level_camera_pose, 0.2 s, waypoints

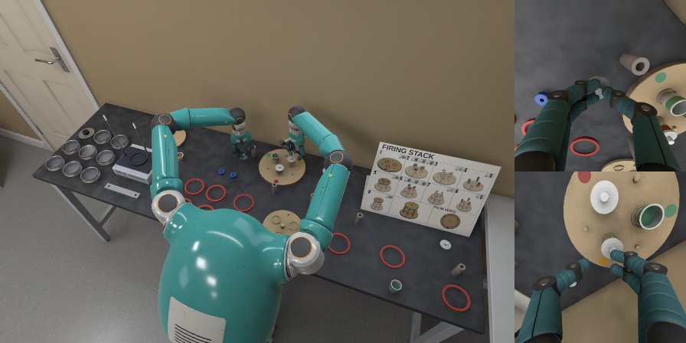R 123 1099 968, 3 100 -3, -54 4 84, 29, tips 0 -24 145, 12 22 147, -12 22 147. L -116 1133 1016, 4 100 1, 99 -4 15, 2, tips 0 11 145, 12 -8 147, -12 -8 147. Base. Camera 1200, -4 78 62, 100 5 0
R531775492503600497446504584029t500500500i500500500m500500500 L471783504504600501599496515002t500500500i500500500m500500500 B500500500

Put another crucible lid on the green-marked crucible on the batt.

R541774485502600498446503584036t500496500i500504500m500504500 L480777504504600500599496515000t500498499i500501499m500502499
